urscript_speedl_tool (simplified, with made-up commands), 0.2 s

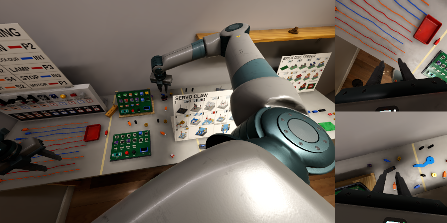R -27 571 600, 8 96 29, 97 0 -26, 32. L -542 564 110, 0 100 0, 66 0 75, 50. Base. Head -33 54. Camera 692, 0 81 59, 100 0 0

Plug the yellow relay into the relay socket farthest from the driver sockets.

right: speedl(in_tool([0.119, 0.051, 0.178, -0.33, 0.14, 0.91]), a=5)
right: rq_move(191)
left: speedl(in_tool([0.000, 0.000, 0.000, 0.00, 0.00, 0.00]), a=5)
left: rq_move(156)
set_base([0.000, 0.000, 0.00])
set_head([0.00, 0.00])
